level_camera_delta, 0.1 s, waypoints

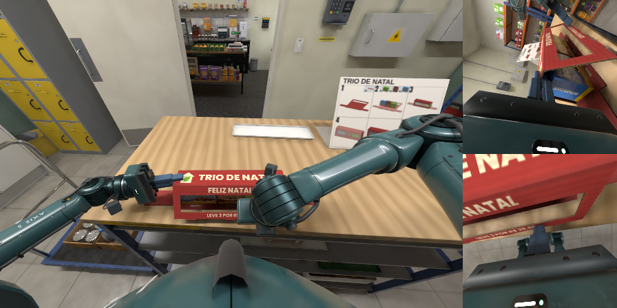R 69 403 198, 0 94 33, 100 0 1, 0. L -149 344 284, 98 2 21, 0 100 -10, 2. Base. Head 0 41. Camera 447, 0 66 75, 100 0 0

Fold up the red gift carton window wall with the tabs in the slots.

R500513523512500500500 L500501499499500500498 B500500500 E499500
